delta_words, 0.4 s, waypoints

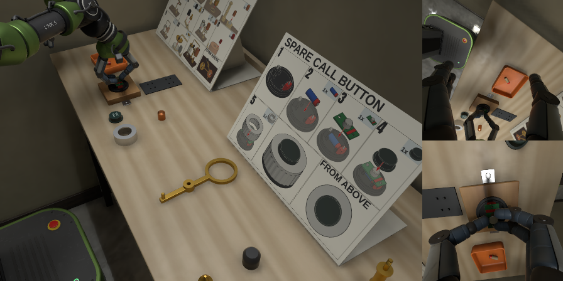R -273 642 944, -5 100 -3, -88 -5 -47, 7, tips 0 -14 129, 12 11 130, -12 9 131. L -438 566 1092, 0 100 0, 60 0 80, 126, tips 0 75 145, 12 -74 147, -12 -74 147. Base. Camera 683, 0 68 73, 100 0 0

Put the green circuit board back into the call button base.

R down 2 close 4t500502499i500499500m500499499 L right 0t500499500i500501500m500500500 B500500500
